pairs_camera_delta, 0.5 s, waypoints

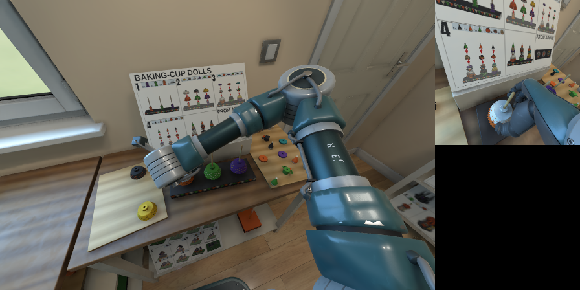R -124 86 522, -29 57 77, 50 -59 63, 42, tips 15 7 125, 15 86 126, 6 44 74, -10 40 65, -21 39 59. Base. Head -14 43. Camera 1281, 0 -73 -69

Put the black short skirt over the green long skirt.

position x=-9 y=-65 z=-65 rotation rx=+0.0 ry=+1.1 rz=+0.4 grip=+3 thumb thumb_x=+0 thumb_y=-2 thumb_z=+0 index index_x=+0 index_y=+2 index_z=+0 middle middle_x=+0 middle_y=+0 middle_z=+1 ring ring_x=+0 ring_y=+0 ring_z=+1 little little_x=+0 little_y=+0 little_z=+1 | base forward=+0 left=+0 turn_left=+0.0
